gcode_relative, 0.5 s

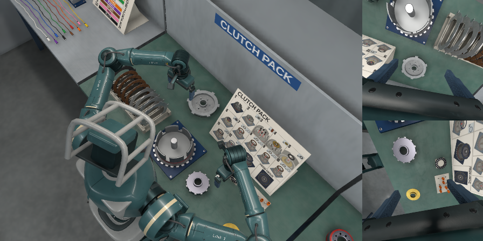R 349 -249 1100, 0 -1 -100, 100 -7 0, 110. L 475 161 1138, -1 0 -100, -8 100 0, 110. Base. Camera -71 -438 2328, 32 36 -88, 73 -68 -1

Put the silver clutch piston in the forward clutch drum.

T2 G91 G1 X37.0 Y-2.8 Z-49.4 A0.0 B0.0 C0.0 S57.8
